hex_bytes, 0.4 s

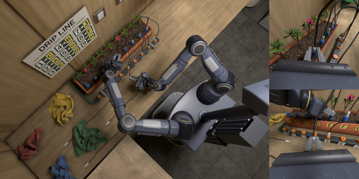R -20 1192 338, -78 50 38, 44 0 90, 11. L -115 1180 490, 20 50 84, 97 0 -24, 18. Base. Camera 1307, 0 98 21, 100 0 0

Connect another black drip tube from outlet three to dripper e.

800800800800800800FFF7D27FC702800800800D70800800800
